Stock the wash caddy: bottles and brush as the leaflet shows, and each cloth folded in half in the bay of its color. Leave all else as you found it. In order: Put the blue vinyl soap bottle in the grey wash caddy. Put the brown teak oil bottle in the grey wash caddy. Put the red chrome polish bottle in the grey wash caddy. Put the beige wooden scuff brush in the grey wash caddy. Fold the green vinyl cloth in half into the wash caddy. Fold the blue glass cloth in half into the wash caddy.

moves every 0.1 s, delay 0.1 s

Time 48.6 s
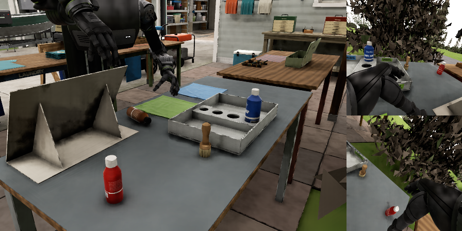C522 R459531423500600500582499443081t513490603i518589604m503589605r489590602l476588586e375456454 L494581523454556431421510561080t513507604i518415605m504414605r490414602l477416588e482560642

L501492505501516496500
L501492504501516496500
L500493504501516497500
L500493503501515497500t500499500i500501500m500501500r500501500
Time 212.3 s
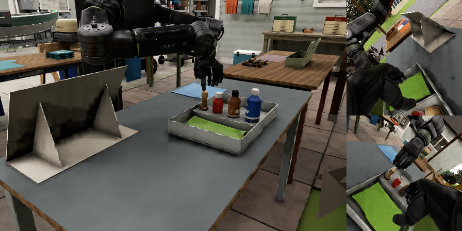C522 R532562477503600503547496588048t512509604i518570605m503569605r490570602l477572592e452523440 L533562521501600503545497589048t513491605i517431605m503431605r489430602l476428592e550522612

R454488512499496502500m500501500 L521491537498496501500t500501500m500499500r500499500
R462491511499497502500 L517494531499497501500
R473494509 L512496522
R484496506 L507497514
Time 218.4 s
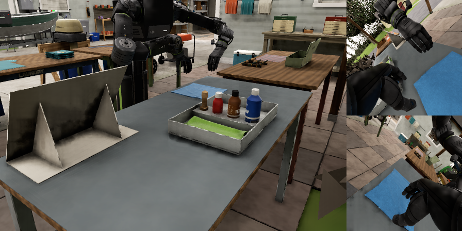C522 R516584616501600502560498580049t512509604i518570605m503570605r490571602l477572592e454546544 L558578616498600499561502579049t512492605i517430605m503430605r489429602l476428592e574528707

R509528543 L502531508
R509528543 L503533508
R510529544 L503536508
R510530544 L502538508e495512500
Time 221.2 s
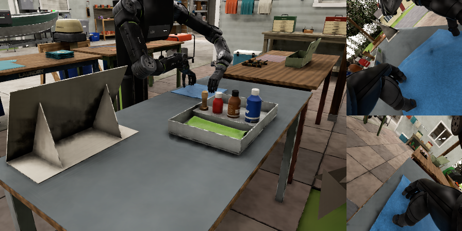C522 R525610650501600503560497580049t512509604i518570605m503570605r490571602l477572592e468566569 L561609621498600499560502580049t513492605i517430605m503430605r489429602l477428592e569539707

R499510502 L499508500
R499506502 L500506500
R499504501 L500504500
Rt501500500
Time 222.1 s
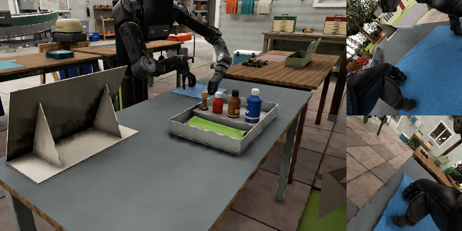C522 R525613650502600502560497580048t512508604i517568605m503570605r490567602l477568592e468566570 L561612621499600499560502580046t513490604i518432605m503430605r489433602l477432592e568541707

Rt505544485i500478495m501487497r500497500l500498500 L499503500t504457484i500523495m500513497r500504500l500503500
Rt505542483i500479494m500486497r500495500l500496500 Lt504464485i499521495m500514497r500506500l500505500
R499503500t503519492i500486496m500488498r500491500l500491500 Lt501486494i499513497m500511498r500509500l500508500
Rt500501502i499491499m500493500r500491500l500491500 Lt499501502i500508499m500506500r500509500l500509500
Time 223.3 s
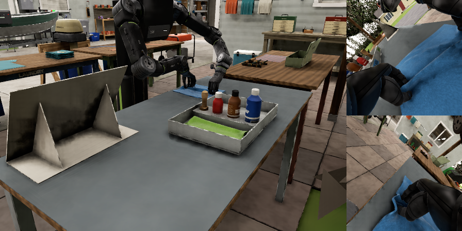C522 R525613650502600503560496580017t513527603i517556604m503557604r490560602l477561592e467567570 L561613621498600499560502580020t513475603i517444605m503441604r489439602l476438592e568541706

Rt500484502i501509501m500507501r500501500 Lt499513501i500491501m500495501
Rt500484502i501509501 Lt499513501i501492501m500495501
Rt500496502i500502501m500501501r500495500l500496500 Lt500501501i500499501m500499501r500505500l500505500
Rt501506500i500496500m500498500r500494500l500494500 Lt501489499i500505500m500502500r500506500l500506500
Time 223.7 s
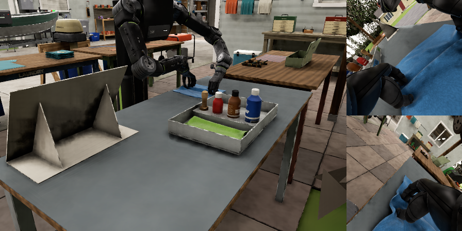C522 R525613651502600503560497580026t513523603i518561605m503562605r490561602l477563592e468567571 L561613621498600499560502580030t513481604i518440605m504438605r489439602l476438592e568541706

Rt502515496i499490498m500495499 Lt502478495i500511498m500506499
Rt502520493i499487497m500493498l500497500 Lt503472491i500514496m500507498
Rt503526489i499485496m500491498r500499500l500498500 Lt503475489i499516495m500509498r500503500l501503500
Rt502517493r500498500l500498500 Lt501490496i499510497r500504500l501504500
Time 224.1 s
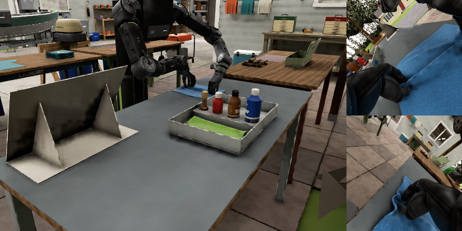C522 R525613650502600503560496580007t514536600i517555604m503558604r490556602l477558592e468567570 L561613621498600499560502580004t515461599i518446604m504443604r489444602l476442592e568541706

Ri500488496m500494499r500497500l500497500 Lt500496499i500509498m500504500r500504500l500504500
Ri500488497m500494499r500497500l500496500 Lt500497499i500508498r500504500l500503500
Rt502512494i500486496m500493499r500497500 Lt500495498i500510497m500504499r500503500l500503500
Rt502514493i500484495m501492498r500497500l500497500 Lt500493497i500511497m500504499r500503500
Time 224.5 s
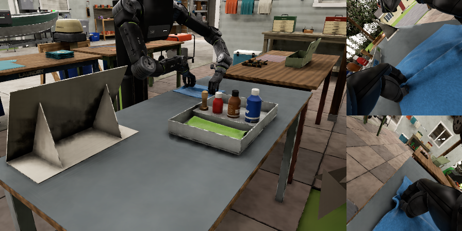C522 R525613651502600503560496580001t514541599i517554604m503554604r490553602l477554592e467567571 L561613621498600498560502580002t514461600i517446605m503446604r489449602l477447592e568541706

Rt503519489i500482493m501491497r500497500 Lt501489495i500513496m500505499
Rt503521487i499480492m501490497r500497500l500498500 Lt503478486i499520492m500509497
Rt503522485i499479491m500489496r500497500l500498500 Lt503476484i499522491m500510496l500501500
Rt504523485i500478491m500489496 Lt503475483r500501500
Rt505524484i503478491r500497500l500498500 Li501523490m501510496r500502500l500502500
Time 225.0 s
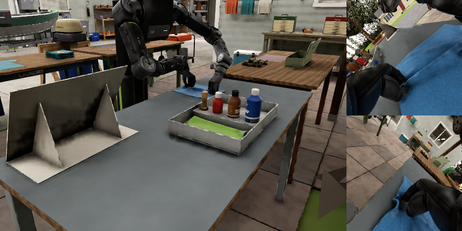C522 R525613651502600503560496580000t512541599i514553604m503553604r489550603l477551592e467567571 L561613621498600498560502580000t514460600i516447605m503448604r489451602l477449592e568541706

Rm501489496 Lt505475483
Rt504523484i499477490m501489496r500498500l500498500
Rm501488495r500498500 Li501524490m501510496r500501500l500501500
Ri500476489 Lt505474483
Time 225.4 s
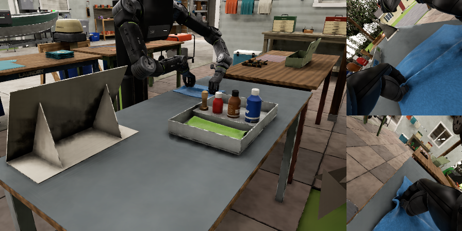C522 R525613651502600503560496580000t513544599i516552605m503552605r489548603l477548592e468567571 L561613621498600498560502580000t514460600i516447605m503448604r489452602l477451592e568541706

Rr500498500l500499500 Lr500501500
Rm500488495 Lt504474482i500525489m501511496r500502500l500501500
Rt504521485 Lt504473481
Rl500499500 Ll500501500
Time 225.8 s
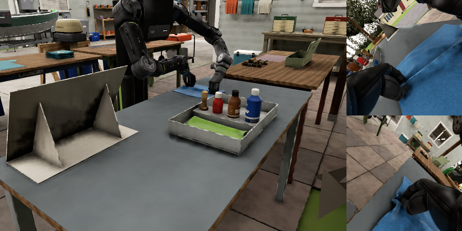C522 R525613651502600503560496580000t514546598i518551605m503550604r489546603l477547592e468567571 L561613621498600498560502580000t514460600i517447605m504449605r489453603l477452592e568541706

Rt504522484i499476489r500499500 Ll500501500
R497503499 L499501501m500511495
R498502498m502490496r500499500l500499500 L499500501
R498499498m502489496r500499500 L499497501
R498495499i499475488m501489495 L500493500
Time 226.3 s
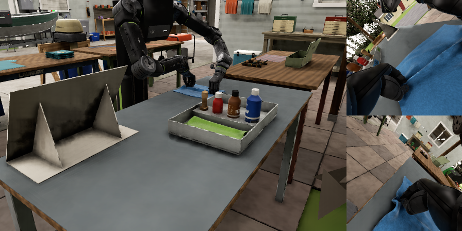C522 R525613651502600503560496580000t514546598i517551605m503549604r489545603l476546592e468567570 L561612621498600498560502580000t514460600i516447605m503450605r489454603l477453592e568541706

R498492500t505522484r500498499l500499500 L500490500i500526489
R498489500t506520485m500492496 L499488500r500501500
R498490500t506518486i498485492l500499500 L499490500i500526488l500501500
R499492500t501487508i500504503m501499502r500495500l500495500 L499492500t504472481i499526488m501510496
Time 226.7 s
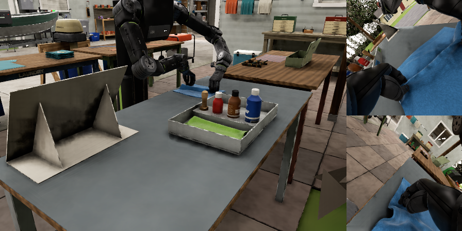C522 R525610650502600503560497580000t512551596i518541602m503544603r489543602l476545592e468566570 L561610621498600499560502580000t515460601i517448606m503451604r489455603l477453592e569540707

Rt501487509 Lt504471480
Ri499500502m501497501 Lm502510495r500501500
R499499500t501489505i499497501m500499500r500502500l501502499 Li498527488m502510495l500501500
Rt502505497i498490496m500494497 Lr500502499
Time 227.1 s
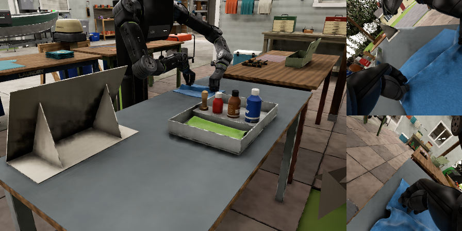C522 R525609650502600503560497580000t512548601i519546606m503544606r489539602l476541592e468566570 L561608621498600499560502580000t515460601i518448606m504452605r489456603l477454592e569539708

Rt504513492i498485493m501491496 Lt503471479i498527487
Rt505518488i498482491m501490495 Lt503470479m500511495r500501500l500501500
Rt505522484i496483491m502489494
Rt504515489i497488493m501494496
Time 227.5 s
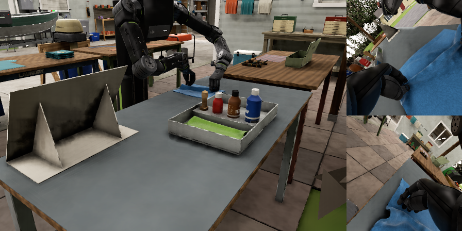C522 R525609650502600503560497580000t511553598i518539604m503538603r489542602l477543591e468566570 L561608621498600499560502580000t515460601i518448606m504452605r489457602l477455592e569539708

Rt505510493i498490494m501498498 Li498528487
Rt506513490i499488493m501497498
Rt507518485i498485491m501495497 Lr500501500
R499499499t506516487i498487493m501495498r500501500 Lt503469478m501512494l500501500
R499498499t504504497i499494497m501500500r500502500l500502500
R499495499t501484507i500505502m499509504r500505500l500505500
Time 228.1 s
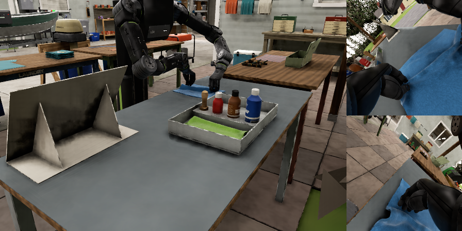C522 R525609650502600503560497580000t512557595i518537602m504535601r489542602l477544591e468566570 L561608621498600499560502580000t516460601i519448607m504452605r489458603l477456592e569539708

R500492499t500471510i501514503m499515504r501508500l500509500
R501489498t501475509i500509502m499514505r500504500l500504500
R503490496t500471509i500513502m499519506r500507500l500507500
R505492494t500475510i501510503m499516507r500502500l500502500
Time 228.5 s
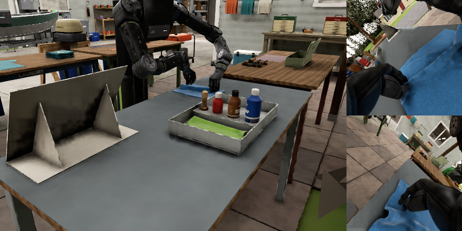C522 R525607650502600503560497580000t512554595i518540602m504534598r490549602l477551591e469565569 L561608621498600499560502580000t516460602i519448607m505452605r489458603l477456592e569539708

R508495490t500469510i501516504m499519507r500506500l500506500
R510497487500499499500t500473510i500512504m499515507r500501500l500501500
R510498485t500469509i500518504m499522507r500506500l500506500
R509499486499498500500t500474510i500513505m499513507r500499500l500499500
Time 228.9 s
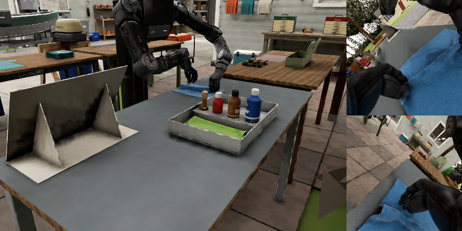C522 R528605647502600503559497580000t512552595i518539601m504536597r489554602l477556591e470564567 L561608621498600499560502580000t516460602i519448607m505452605r489458603l477456592e569539708

R507500489t500469510i501519505m499518508r500504500l500504500
R504503494t500464510i501523505m498527509r500509500l500509500
R501509498t500462510i501525505m498532509r500511500l500512500
R500513500t500462510r500510500l501508500
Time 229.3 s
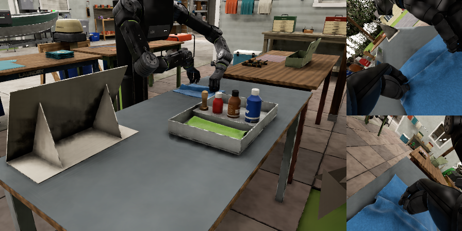C522 R531605643502600502558498581000t512550595i518538599m504538596r489561602l477563592e471562565 L561608621498600499560502580000t516460602i519448607m505452605r489458603l477456592e569539708

R499515500t500461509r500506500l500505500
R499515500
R498513500i501526507m500527510
R499510501t500461510m498527510
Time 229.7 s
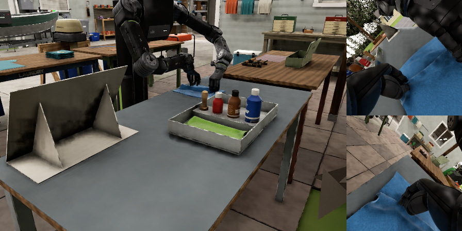C522 R531610643502600502558498581000t512549595i518538599m504541595r489569602l477570592e471563566 L561608621498600499560502580000t516460602i519448607m505452605r489458603l477456592e569539708

R499506500
Rm499527510
R499501500m498527510
Rm500527510
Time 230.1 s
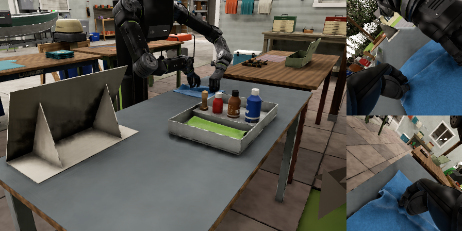C522 R531612644502600502558498581000t512549595i518538599m504541595r489569602l477570592e470563567 L561608621498600499560502580000t516460602i519448607m505452605r489458603l477456592e569539708

Rm498527510
hold
hold
hold
Rm500526510
Rm498526510
Rm500526510
Rm499526510
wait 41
R499499500
R499498500
R499495500
R499492500
R499489499
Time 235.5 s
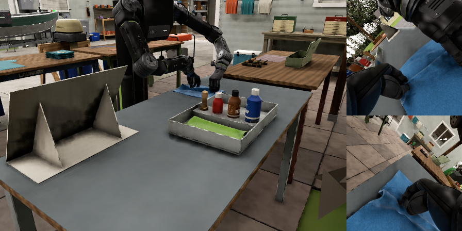C522 R531612644502600502558498581000t512549595i518538599m504542595r489569602l477570592e470563567 L561608621498600499560502580000t516460602i519448607m505452605r489458603l477456592e569539708

R499487499t500474509i501517507m499514510r500489500l500489501
R499486499t500469509i502522507m499520510r500493500l500494500
R499486500t500475509i500517506m499514510r500490500l500490500
R499487501t500469509i501522507m499520510r500500499l500500499
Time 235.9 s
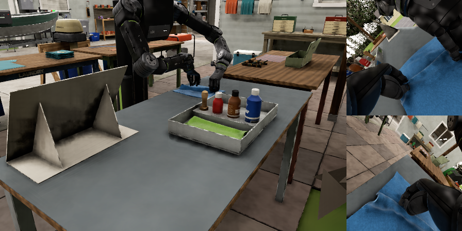C522 R531608643502600502558498581000t512548596i518538599m504541596r489562602l477563592e471562566 L561608621498600499560502580000t516460602i519448607m505452605r489458603l477456592e569539708

R499489500t500475509i501517506m499514509r500495500l500495500
R500492500t500470508i501522506m499520509r500502500l500503500
Rt500464509i501525507m500523508r500508500l500508500
Rt500459509i502533507m498528509r500514500l500514500
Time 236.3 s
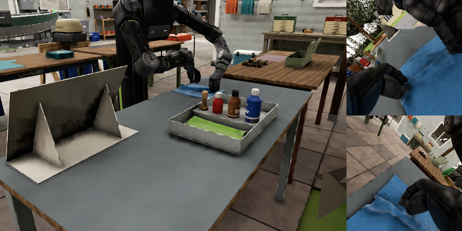C522 R531604643502600502558498581000t512548596i517538598m504541596r489559602l476561592e472561565 L561608621498600499560502580000t516460602i519448607m505452605r489458603l477456592e569539708

Rt499456509i501537507m499529509r500517500l501513499
Rt498449509i501541508m498537510r500516500l501512497
Rt500443508i501546507m498541511r500514500l501511495
Rt498443508i502546507m499540511r500512500
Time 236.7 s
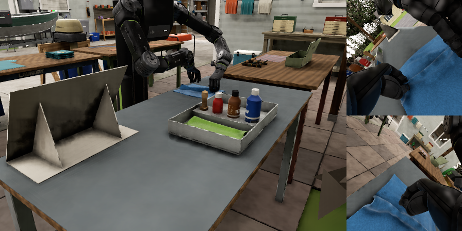C522 R531604643502600502558498581000t512548596i517538599m503544595r489580602l477579590e472561565 L561608621498600499560502580000t516460602i519448607m505452605r489458603l477456592e569539708

Rt503453501i501538501m501525503l499506497
Rt502485497i499513497m502512499l499506497
Rm501508499
hold
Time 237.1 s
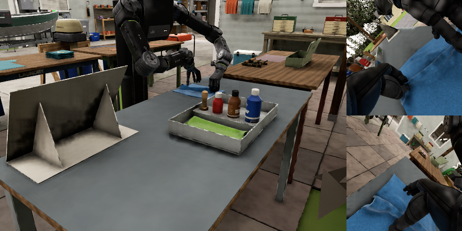C522 R531604643502600502558498581081t512491604i519586605m503584606r489590602l477585587e472561565 L561608621498600499560502580000t516460602i519448607m505452605r489458603l477456592e569539708

hold
Rt500502501i500498501m500498500r500498500l500499501
R498501501t500507501m500497500l500498501
R498503501t500508501i500495501m500494500r500496500l500497502
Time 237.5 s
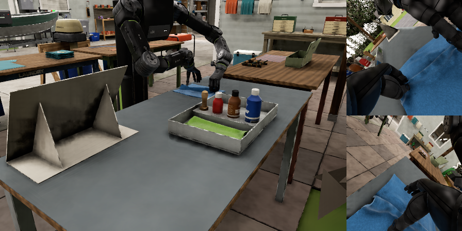C522 R531604643502600502558498581081t512491604i518588605m503587605r489588603l477586587e472561565 L561608621498600499560502580000t516460602i519448607m505452605r489458603l477456592e569539708

R498506502i500493501m500492501r500494500l500496502
R498507501t500509500i500489500m500489500r500489500l500493503
R498508502i500490500m500493500r500489500l500492504
R497509501t500506499i500497500m500495500r500496500l500493503
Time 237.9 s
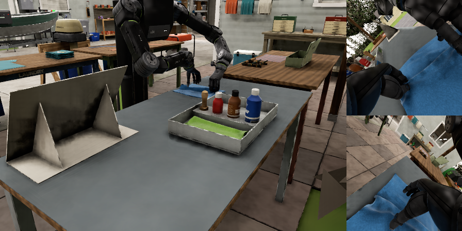C522 R531607644502600502558498581060t512503606i518575606m504576605r489577603l477579590e471562566 L561608621498600499560502580000t516460602i519448607m505452605r489458603l477456592e569539708

R497511501t500504499i500496500m500495500r500496500l500495502
R498511500t500501500i500496500m500496500
R498511500t500501500i500500499m500498500r500499500
R499509500t500502500i500501500r500499500
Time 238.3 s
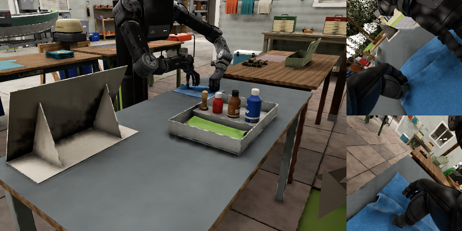C522 R531610644502600502558498581054t512506605i518572606m504572605r489573603l477574592e471563567 L561608621498600499560502580000t516460602i519448607m505452605r489458603l477456592e569539708

R499508500t501510500i500497500m500497500
R500505500t500501500i500498500m500499500
R500503500m500501500
Rt500496500i500501500m500501500
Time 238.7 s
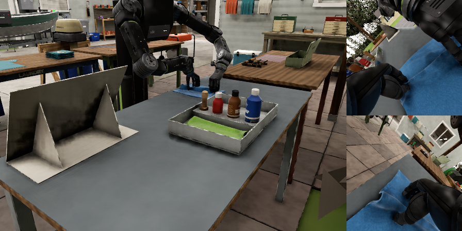C522 R531612644502600502558498581048t513510605i518571605m504571605r489573603l477574592e470564567 L561608621498600499560502580000t516460602i519448607m505452605r489458603l477456592e569539708

Rt500496500
hold
Rm500501500
Rt499496499
hold
Rt500502500i500498500m500499500r500495500l500496500
R498500499t500510500i500495500m500497500r500493500l500493500
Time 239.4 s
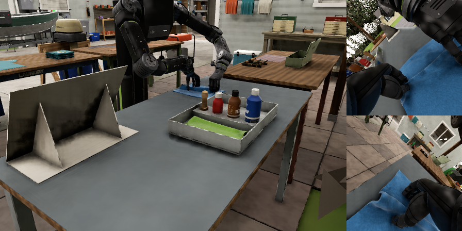C522 R531613644502600502558498581053t512506604i518571605m504572605r489573603l477574592e470564568 L561608621498600499560502580000t516460602i519448607m505452605r489458603l477456592e569539708

Rt501518498i500491499m500495499
Rt501519497i500490499m500494499r500496500l500497499
Rt501512498m500494499r500494500l500496500
Rt500504500m500496500r500496500l500497500
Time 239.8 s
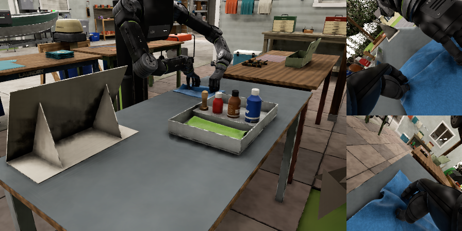C522 R531613644502600502558498581028t513524602i518562605m504566604r489565603l477566592e470564567 L561608621498600499560502580000t516460602i519448607m505452605r489458602l477456592e569539708

R499499500t500495501i500502500m500499500r500500499l500501500
Rt499489502i500505501m500502501r500504500l500504500
Rt499487502i500506501m500503501r500505500l500505500
Rt499490501
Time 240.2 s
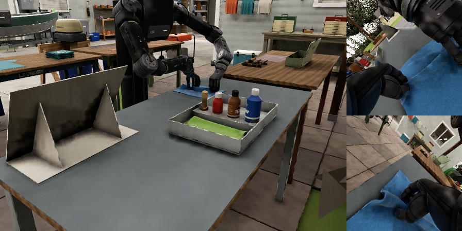C522 R531612644502600502558498581036t513517604i518565605m504566605r489566602l477568592e470564567 L561608621498600499560502580000t516460602i519448607m505452605r489458602l477456592e569539708

Rt500492500
Rt500494500i500502500
Ri500501500
Rt500504500i500498500m500499500r500494500l500495500
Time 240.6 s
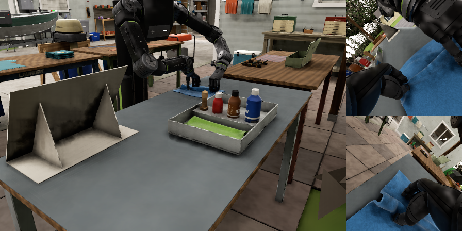C522 R531612644502600502558498581044t512510604i518567605m504566605r489567602l477569592e470564567 L561608621498600499560502580000t516460602i519448607m505452605r489458602l477456592e569539708

Rt501513499i500494499m500497499r500493500l500493500
Rt501520497i500491499m500496499
Rt501518496i500491498m500495499r500497500l500497500
Rt501513497i499492499m500494500r500496500l500496500
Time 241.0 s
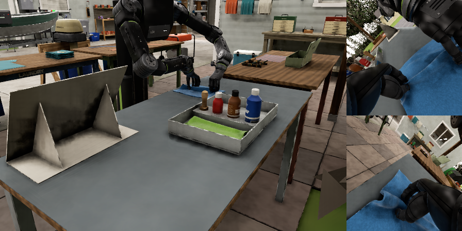C522 R531612644502600502558498581020t513527602i518558604m504563604r489560602l477562592e470564567 L561608621498600499560502580000t516460602i519448607m505452605r489458602l477456592e569539708

Rt500504500i500496500r500495500l500495500
Rt500502500i500497500m500496500r500495500l500495500
Rt500499501m500497500r500496500l500495500
Rm500497500r500496500l500496500
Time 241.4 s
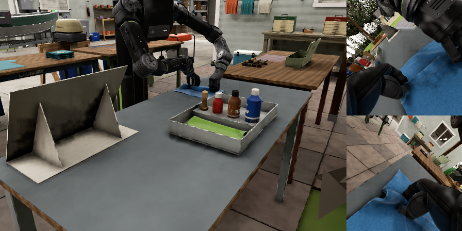C522 R531612644502600502558498581011t514532602i518553604m504558604r489555602l477557592e470564567 L561608621498600499560502580000t516460602i519448607m505452605r489458602l477456592e569539708

Rt500497501
Rt500503500i500497500m500497500r500498500l500498500
Rt501508497i500495499m500496499
Rt501510497i500494499m500496499r500498500l500498500
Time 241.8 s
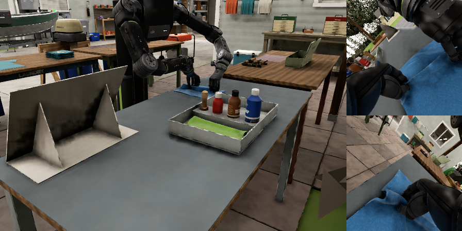C522 R531612644502600502558498581006t514533602i518551604m504554604r489552602l476553592e470564567 L561608621498600499560502580000t516460602i519448607m505452605r489458602l477456592e569539708

Rt501509497i500495499m500496499r500497500l500498500
Ri500495499l500498500
Rt500508497i499494498r500498500l500498500
Ri499493498m500498500r500498500l500498500
Rt500509497m500497500
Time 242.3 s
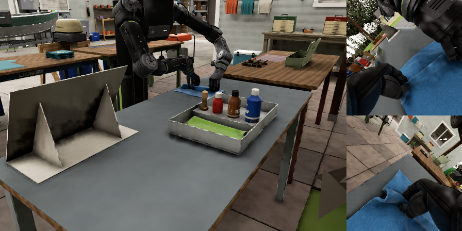C522 R531612644502600502558498581003t514535602i517550604m504550604r489548602l476550592e470564567 L561608621498600499560502580000t516460602i519448607m505452605r489458602l477456592e569539708

hold
Ri500493498r500499500l501499500
Rt501510496i500492498m500497499r500498500l501498500
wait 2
Rt501511496i500491497m500496499
Rl500499500
Rr500499500
Rt501512495
R499497499 L499498500
R499495499 L498497500
